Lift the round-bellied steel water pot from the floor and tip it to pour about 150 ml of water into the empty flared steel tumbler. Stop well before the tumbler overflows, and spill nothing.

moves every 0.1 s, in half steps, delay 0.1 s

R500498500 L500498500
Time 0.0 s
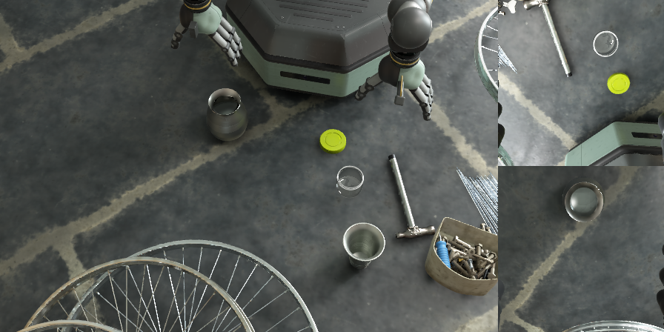C560 R459799501500600500597500475126t500425645i523574647m500574647r477574647e405712546 L563800461500600500403500525126t500576645i523426647m500426647r477426647e591771541

Lt500502499i500498499m500498499r500498499
Lt500510494i500490495m500490495r500490495
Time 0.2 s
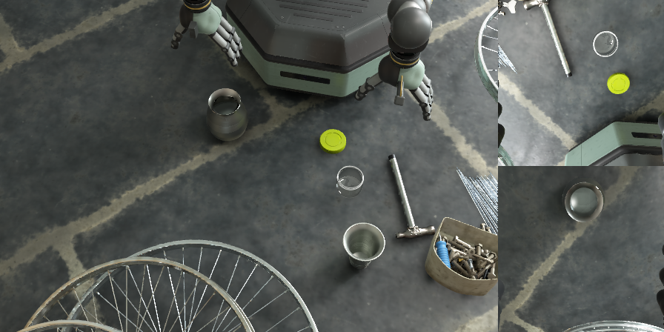C560 R459799501500600500597500475126t500425645i523574647m500574647r477574647e405712546 L563800461500600500403500525126t500576645i523426647m500426647r477426647e591771541

R501498501 Lt500519487i500480489m500480489r500480489
Lt500524482i500478486m500478486r500478486
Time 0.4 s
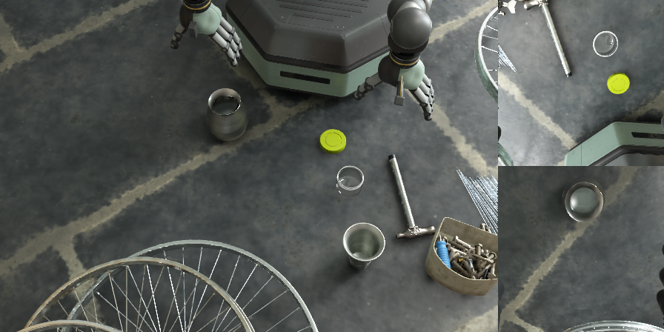C560 R459799501500600500597500475126t500425645i523574647m500574647r477574647e405712546 L563800461500600500403500525126t500583640i523417642m500417642r477417642e591771540

Lt500519484i500481486m500481486r500481486
hold
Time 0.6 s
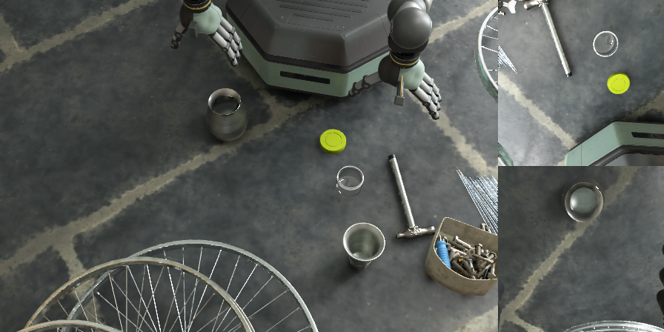C560 R459799501500600500597500475126t500425645i523574647m500574647r477574647e405712546 L563800461500600500403500525126t500594633i523406635m500406635r477406635e591771541

Li500494495m500494495r500494495
hold
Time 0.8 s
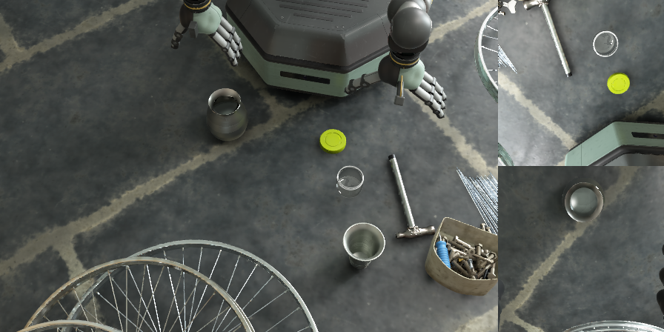C560 R459799501500600500597500476126t500425645i523574647m500574647r477574647e405712546 L563800461500600500403500525126t500600626i523399630m500399630r477399630e591771541

Lt500501499i500501500m500501500r500501500
R496498499 L497500500496502499500t500497503i500505503m500505503r500505503
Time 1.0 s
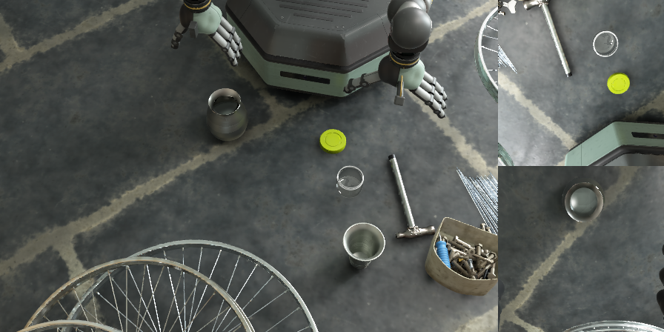C560 R459799501500600500597500476126t500425645i523574647m500574647r477574647e405712546 L563800461500600500403500525126t500601625i523399629m500399629r477399629e591771541

R490498499e496490501 L490498501490506499500t500494506i500509505m500509505r500509505
R479494496e491476503 L482496501480512497500t500491509i500509506m500509506r500509506
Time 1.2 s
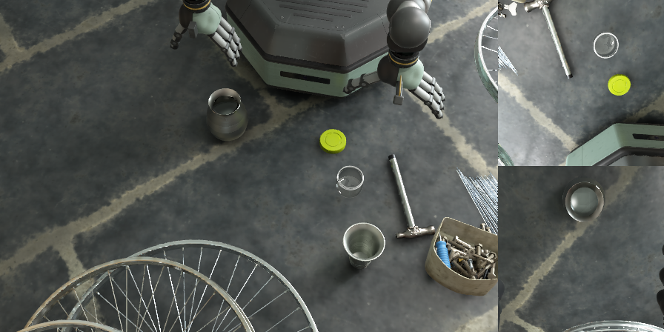C560 R459799501500600500597500476126t500425645i523574647m500574647r477574647e405712546 L563800460501600498403501526126t500601626i523403632m500403632r477403632e591771541

R466490491e486468506 L470494498470518493500t500489509i500505503m500505503r500505503
R453486490e482460510 L453494498460524491500t500495504i500505503m500505503r500505503
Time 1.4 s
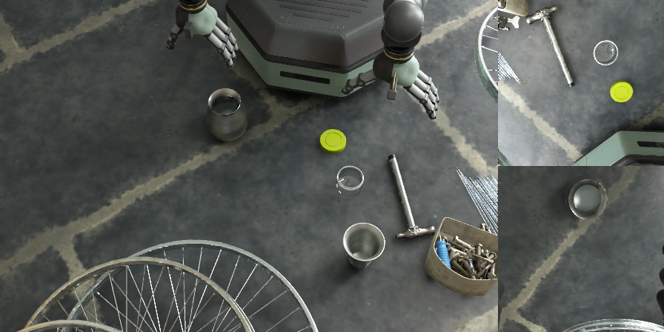C560 R456798501500600500597500476126t500425645i523574647m500574647r477574647e404709547 L560799460502599489405505531126t500596631i523408635m500408635r477408635e593771543

R443482488e479452513 L438494500452532494500t500495504i500504503m500504503r500504503
R436480487e480448514 L425490504448540498500t500498501i500502501m500502501r500502501
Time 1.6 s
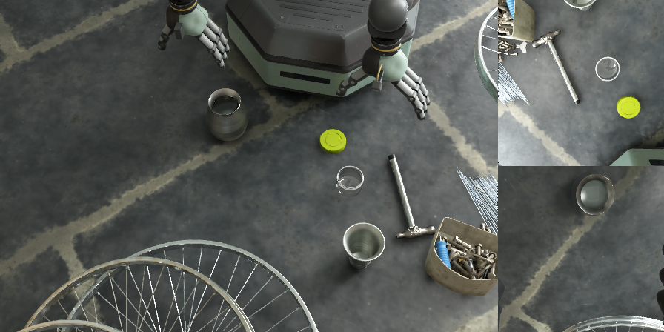C560 R448796499500600500597500476126t500425645i523574647m500574647r477574647e401702548 L553799459503595469410517541126t500592634i523411637m500411637r477411637e603771545

R434484487e483456517 L421488508449546503500t500492505i500504503m500504503r500504503
R429484485e486468520 L415488511452550508500t500498502i500501501m500501501r500501501
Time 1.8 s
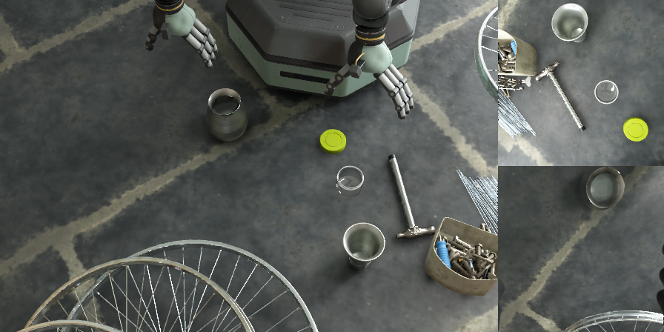C560 R441794497500600500597500476126t500425645i523574647m500574647r477574647e399697550 L544798460497588452418526551126t500589636i523412638m500412638r477412638e613768543

R428484484 L409492516456550512500t500496502i500502501m500502501r500502501
R432484485 L414494524463552514500t500501500i500499500m500499500r500499500
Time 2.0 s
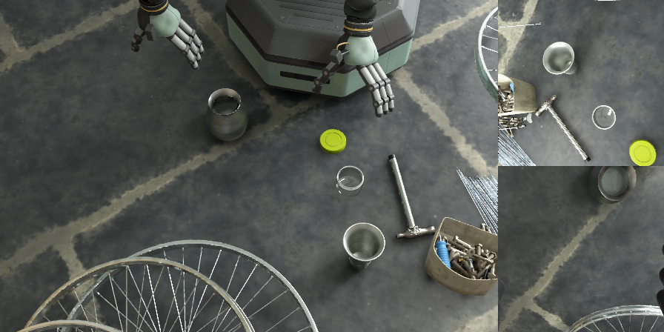C560 R435793496500600500597500476126t500425645i523574647m500574647r477574647e398696552 L537797460488581442425531559126t500588637i523413639m500413639r477413639e618765541

R436482484 L416494529467556515500e537484495
R445482487 L416496535474556520500t500502499i500499500m500499500r500499500e524494510
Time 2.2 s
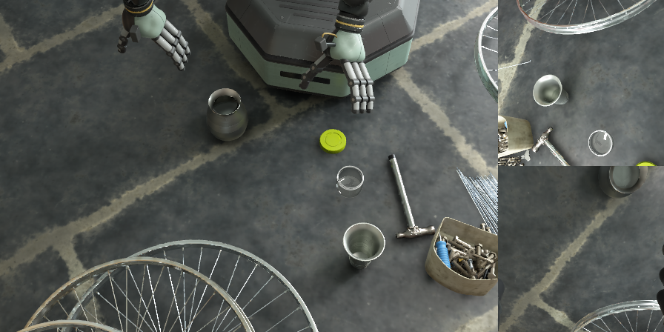C560 R426791494500600500597500476126t500425645i523574647m500574647r477574647e396694555 L525796464468570436440537570126t500588637i523413639m500413639r477413639e626761537

R452486488 L416498538480558520500e518494507
R463490491 L419500546487560521500e514490494
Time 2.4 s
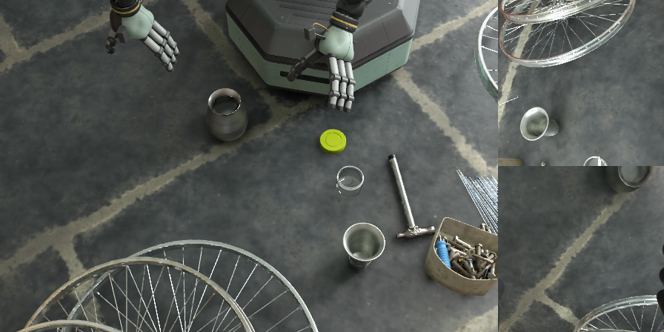C560 R421790492500600500597500476126t500425645i523574647m500574647r477574647e396693556 L515796468451562439453539579126t500588637i523412639m500412639r477412639e627760538

R477492494 L422502552494560520500e510486479
R489494497 L428504555503560520500e500486463
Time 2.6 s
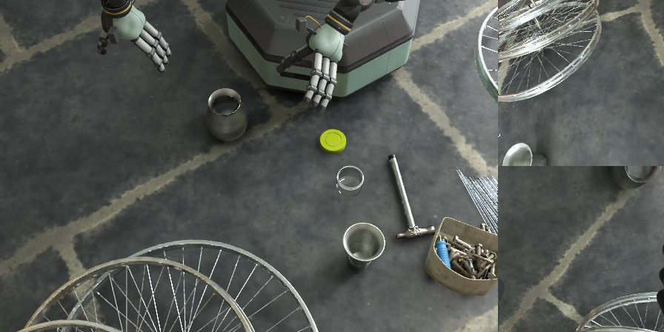C560 R418789491500600500597500475126t500425645i523574647m500574647r477574647e396693556 L506796474434557450468539586126t500588637i523413639m500413639r477413639e628759536

L433506558510560518500e488486453
L437508562515560516500e473488445
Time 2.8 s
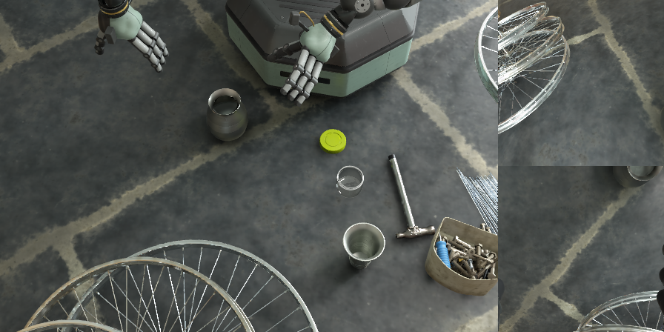C560 R418789491500600500597500476126t500425645i523574647m500574647r477574647e396693556 L501797478425554463481536591126t500589637i523413639m500413639r477413639e628758534

L439506566523560514500
R501498501 L447508563528556511500
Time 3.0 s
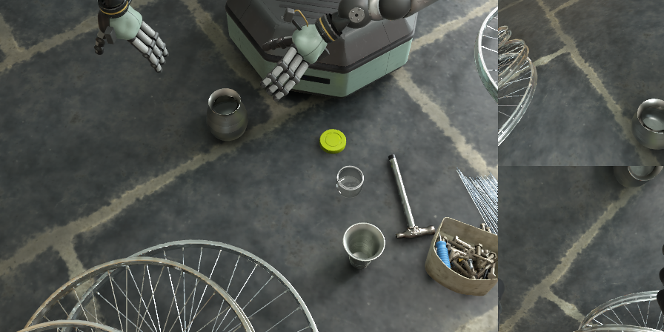C560 R418789491500600500597500476126t500425645i523574647m500574647r477574647e396693556 L492798488414551489504527596126t500589637i523413639m500413639r477413639e623757525

L456506558531552509500
L467504549531544506500
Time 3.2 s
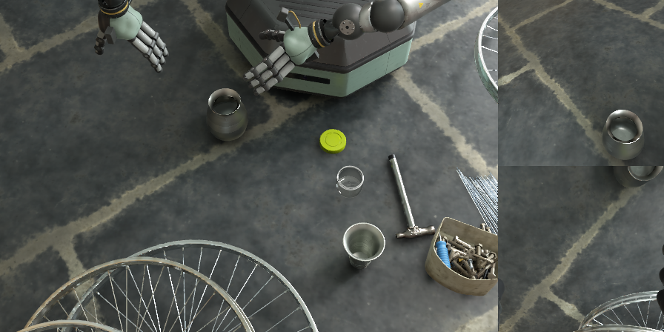C560 R418789491500600500597500476126t500425645i523574647m500574647r477574647e396693556 L488799494413548507518519596126t500589637i523413639m500413639r477413639e620756522

L477500539528534503500
L484498527523524500500
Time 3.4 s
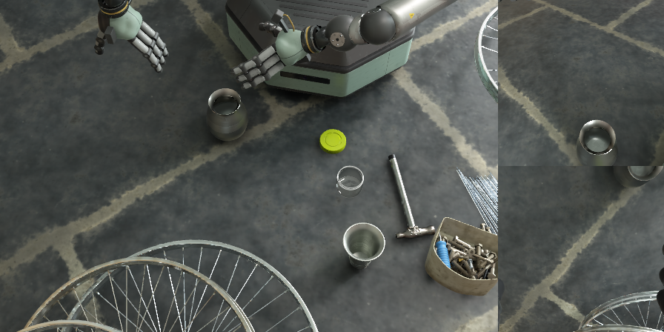C560 R418789491500600500597500476126t500425645i523574647m500574647r477574647e396693556 L485800499414545525532509594126t500589637i523413639m500413639r477413639e614756517

L490496518514516500500
L494496508508510500500
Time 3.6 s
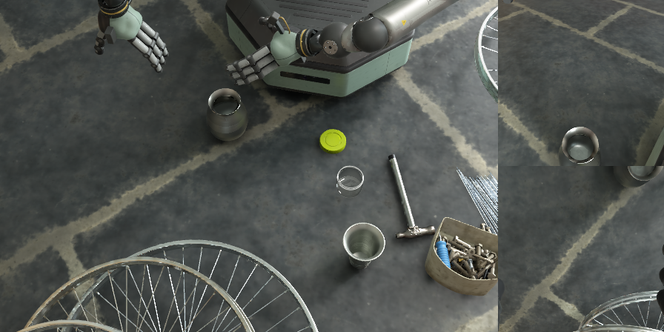C560 R418789491500600500597500476126t500425645i523574647m500574647r477574647e396693556 L483800502416543534539502592126t500589637i523413639m500413639r477413639e609755514

hold
hold
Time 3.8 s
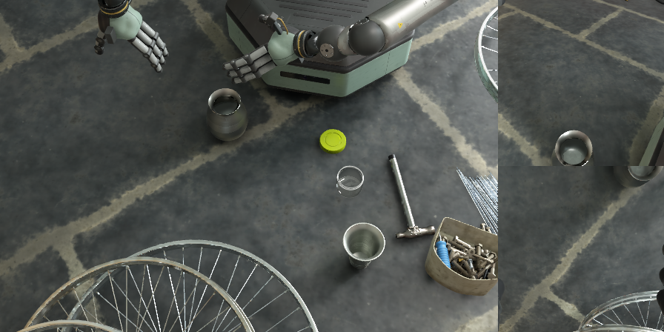C560 R418789491500600500597500476126t500425645i523574647m500574647r477574647e396693556 L483800503418542538542500591126t500589637i523413639m500413639r477413639e606754512

L501498501
hold
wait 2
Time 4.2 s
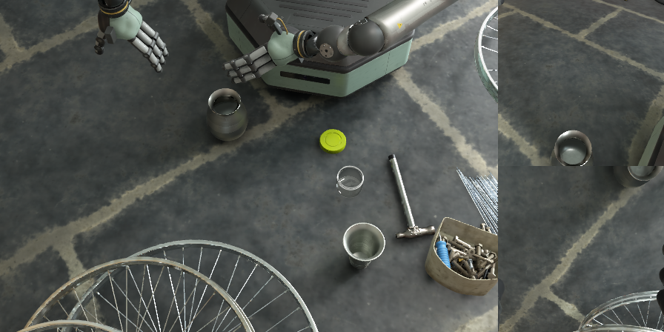C560 R418789491500600500597500475126t500425645i523574647m500574647r477574647e396693556 L483799503418542538542500591126t500589637i523413639m500413639r477413639e606754512

R501496501
hold
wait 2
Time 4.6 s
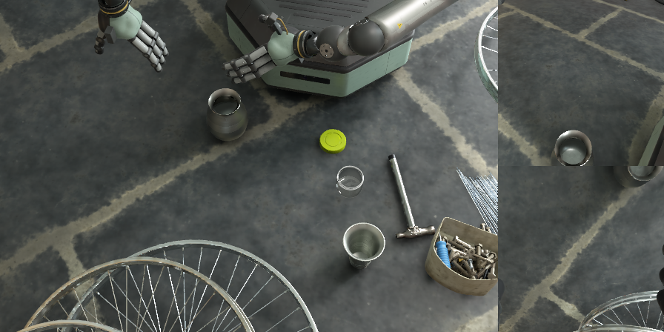C560 R418789491500600500597500476126t500425645i523574647m500574647r477574647e395692556 L483799503418542538542500591126t500589637i523413639m500413639r477413639e606754512

R503500500 L500502500
R503508500e501510496 L500510500e500510497
R501520501e500522497 L501520501e500522497
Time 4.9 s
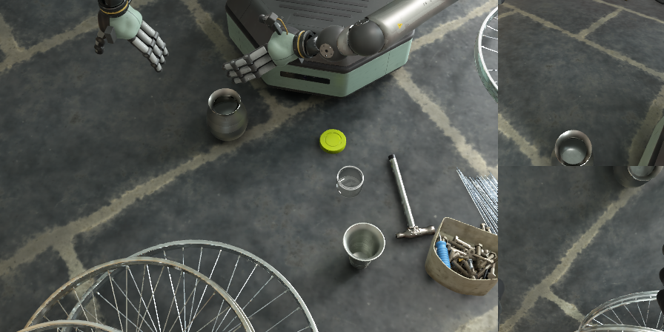C560 R418789491500600500597500476126t500425645i523574647m500574647r477574647e396693556 L483800503418542538542500591126t500589637i523413639m500413639r477413639e606754512

R501530501e501534499 L501530501e500534500
R500538500e501540499 L501538501e499540501
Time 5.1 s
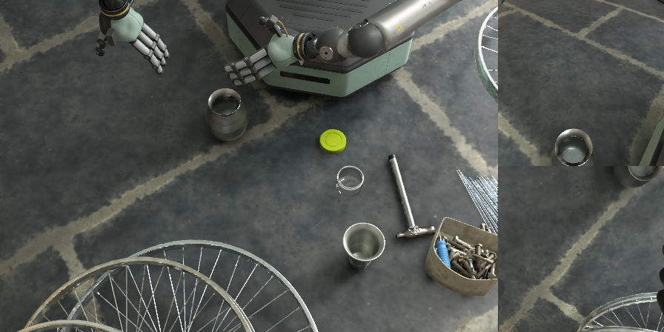C560 R418791491500600500597500476126t500425645i523574647m500574647r477574647e396695556 L483802503418542538542500591126t500589637i523413639m500413639r477413639e606756511

R500546500e501546496 L501548501e497542500
R501548501e501546496 L500550500e497542500
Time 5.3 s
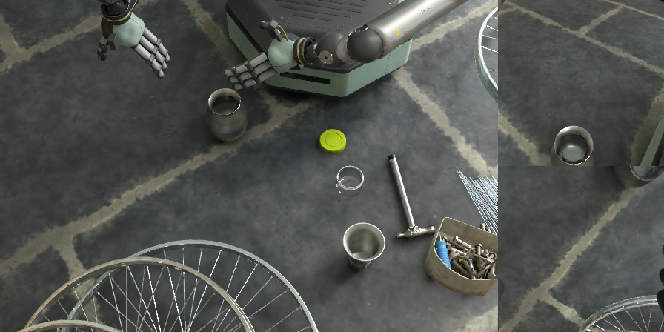C560 R418796491500600500597500476126t500425645i523574647m500574647r477574647e396699556 L483807503418542538542500591126t500589637i523413639m500413639r477413639e606761512

R501544501e503544497 L500544500e497542500
R501542501e501544499 L501542501e499544501
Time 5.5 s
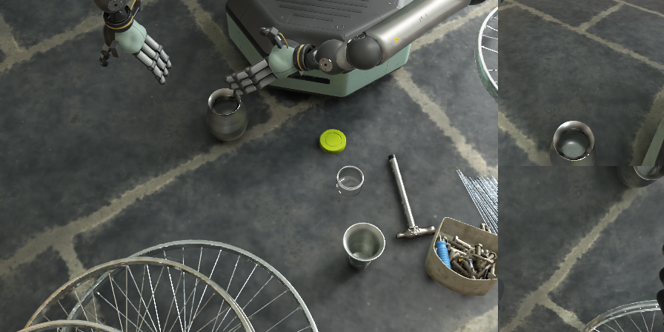C560 R418801491500600500597500476126t500425645i523574647m500574647r477574647e396704556 L483812503418542538542500591126t500589637i523413639m500413639r477413639e606765512

R500540500e501544499 L501540501e500542500
R500540500e501544499 L500542500e499542499
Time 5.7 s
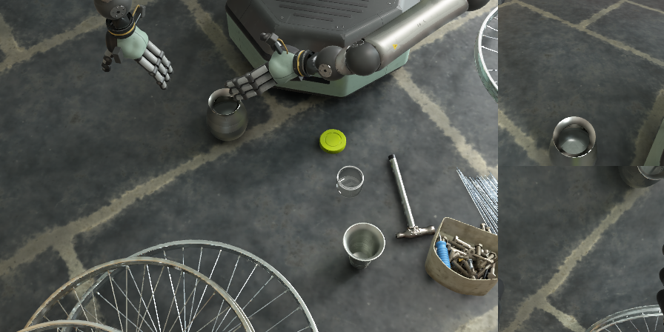C560 R418807491500600500597500476126t500425645i523574647m500574647r477574647e396711556 L483818503418542538542500591126t500589637i523413639m500413639r477413639e606772512

R500538500e501542499 L500538500e499542499
R501538501e501542499 L500538500e500542500
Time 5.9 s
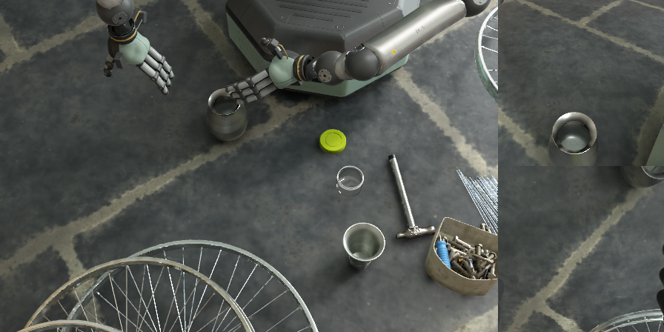C560 R418812491500600500597500476126t500425645i523574647m500574647r477574647e396716556 L483823503418542538542500591126t500589637i523413639m500413639r477413639e606777512

R501540501e501542499 L501540501e500542500
R501542501e501546499 L501544501e500544500
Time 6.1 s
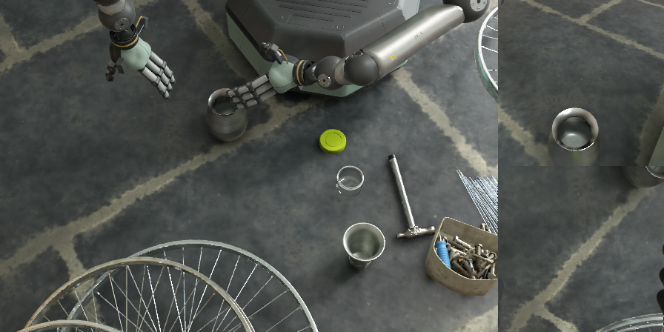C560 R418815491500600500597500476126t500425645i523574647m500574647r477574647e396718556 L483826503417542538542500591126t500589637i523413639m500413639r477413639e606779512

R501540499e501544499 L500540500e500542500
R500538500e501542499 L501540499e500542500
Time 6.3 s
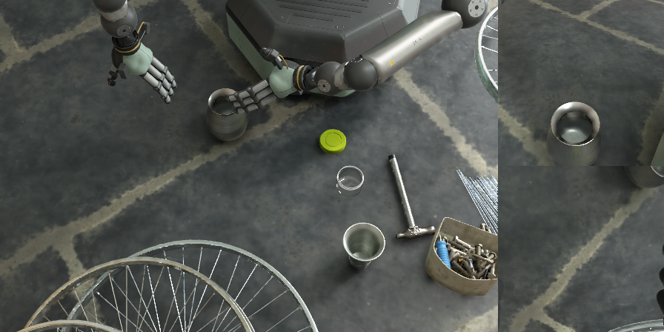C560 R418821491500600500597500476126t500425645i523574647m500574647r477574647e396725556 L483832503418542538542500591126t500589637i523413639m500413639r477413639e606786512

R501540501e501544499 L500542500e499542501
R501540501e501544499 L501540501e500542500
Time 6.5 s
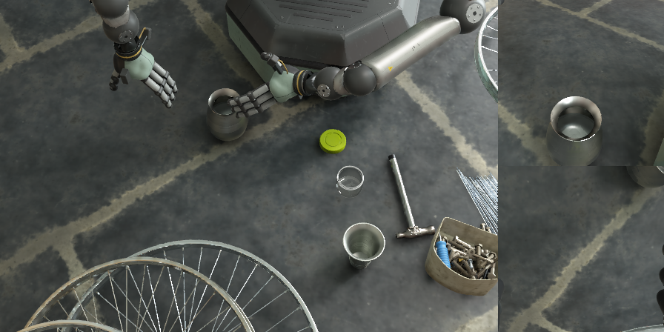C560 R418825491500600500597500476126t500425645i523574647m500574647r477574647e396727556 L483835503418542538542500591126t500589637i523413639m500413639r477413639e606789512

R501540501e501542499 L501538501e500542500
R500538500e501540499 L500538500e500540500
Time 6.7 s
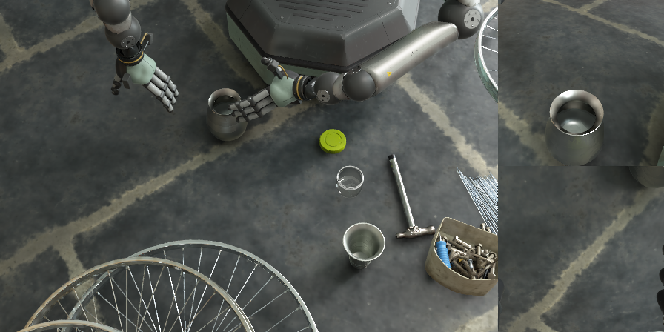C560 R418829491500600500597500476126t500425645i523574647m500574647r477574647e396732556 L483840503418542538542500591126t500589637i523413639m500413639r477413639e606793512

R500538500e501542499 L500540500e500542500
R500536500e501542499 L500536500e500542500
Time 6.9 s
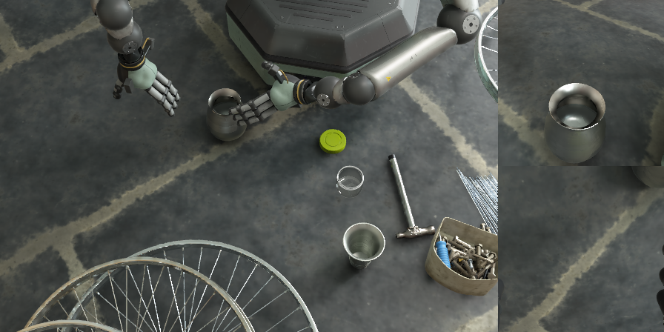C560 R418835491500600500597500476126t500425645i523574647m500574647r477574647e396738556 L483846503418542538542500591126t500589637i523413639m500413639r477413639e606800512

R501530501e500538500 L500530500e501540499
R501520501e500530500 L501522501e501532499
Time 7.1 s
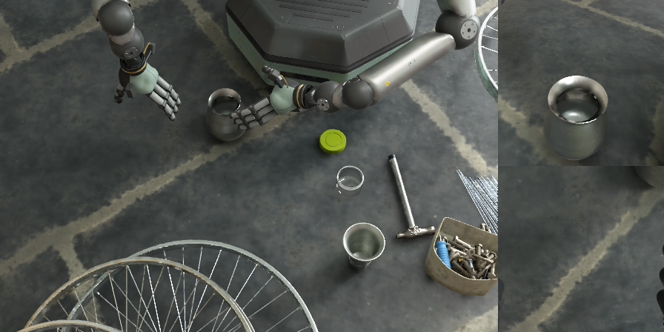C560 R418838491500600500597500476126t500425645i523574647m500574647r477574647e396741556 L483849503418542538542500591126t500589637i523413639m500413639r477413639e606802512

R500510500e501518499 L501512501e501518499
hold
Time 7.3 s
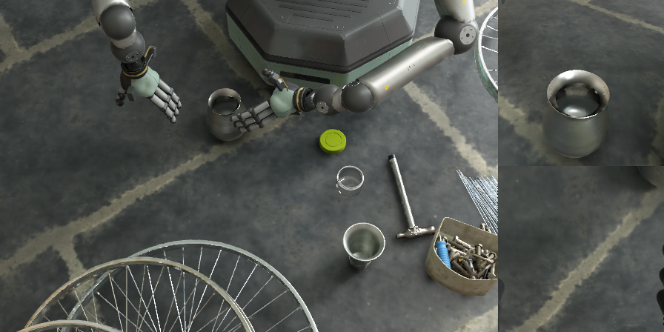C560 R418841492500600500597500475126t500425645i523574647m500574647r477574647e396744556 L483851503418542538542500591126t500589637i523413639m500413639r477413639e606806512

hold
hold
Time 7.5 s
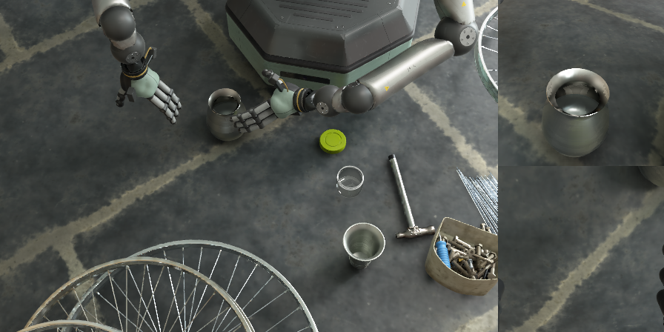C560 R418841491500600500597500475126t500425645i523574647m500574647r477574647e396745556 L483852503418542538542500591126t500589637i523413639m500413639r477413639e606807511

hold
hold
L497506500
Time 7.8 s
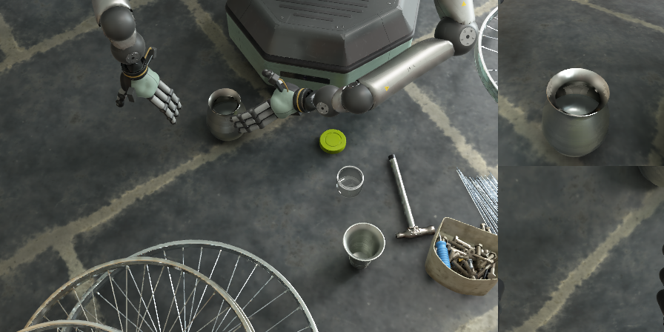C560 R418841491500600500597500476126t500425645i523574647m500574647r477574647e396745556 L483852503418542538542500591126t500589637i523413639m500413639r477413639e606807511

L496518501
L490532504
